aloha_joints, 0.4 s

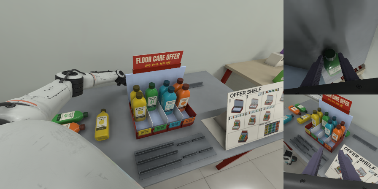R joints 105 44 -87 63 136 -84 -61, 573 -176 415, 7 74 -67, 100 -9 0, 44. L joints 64 48 -87 43 141 -38 79, 677 399 47, 61 -42 -68, 76 55 34, 44. Torso joints 396. Base. Head 36 42. Camera 138 49 592, 60 44 -67, 59 -81 0
[1.116, 0.841, -1.520, 0.751, 2.462, -0.660, 1.370, 0.35, 1.831, 0.773, -1.524, 1.099, 2.379, -1.462, -1.064, 0.35, 0.396, 0.000, 0.000, 0.000, 0.628, 0.733]

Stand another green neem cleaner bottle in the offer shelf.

[1.068, 0.745, -1.405, 0.614, 2.391, -0.702, 1.345, 0.35, 1.831, 0.773, -1.523, 1.099, 2.379, -1.462, -1.064, 0.35, 0.396, 0.000, 0.000, 0.000, 0.627, 0.733]
